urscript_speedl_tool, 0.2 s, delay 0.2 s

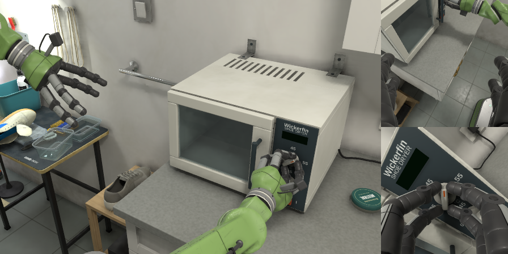R 223 505 722, 53 0 85, 53 78 -33, 5, tips 19 -11 145, 18 10 145, -18 11 145, -18 -9 145. L -229 362 761, 79 61 -7, -9 0 -100, 126, tips 18 74 147, 18 -74 147, -18 -74 147, -18 74 147. Camera 1559, 0 49 87, 100 0 0

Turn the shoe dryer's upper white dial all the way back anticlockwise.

speedl(in_tool([-0.002, -0.001, 0.000, 0.00, 0.00, -2.03]), a=5) # right
rq_move(255) # right
set_thumb([0.000, 0.000, 0.000]) # right
set_index([0.000, 0.000, 0.000]) # right
set_middle([0.000, 0.000, 0.000]) # right
set_ring([0.000, 0.000, 0.000]) # right
speedl(in_tool([0.000, 0.000, 0.000, 0.00, 0.00, 0.00]), a=5) # left
rq_move(0) # left
set_thumb([0.000, 0.000, 0.000]) # left
set_index([0.000, 0.000, 0.000]) # left
set_middle([0.000, 0.000, 0.000]) # left
set_ring([0.000, 0.000, 0.000]) # left
